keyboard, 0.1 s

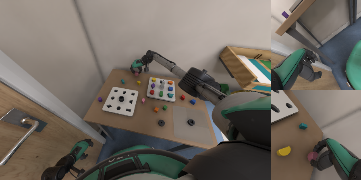R 20 506 603, 6 97 25, -98 0 21, 29, tips 15 25 124, 23 67 125, 6 70 126, -10 42 57, -22 42 51. L -289 708 61, -1 100 -1, -21 -1 -98, 40, tips 15 -19 125, 21 -74 125, 4 -74 125, -12 -75 122, -27 -77 109. Base. Camera 1352, 1 78 63, 100 -2 0

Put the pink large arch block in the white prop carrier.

R> q1 x15 thumb 0 -2 0 index 0 1 0
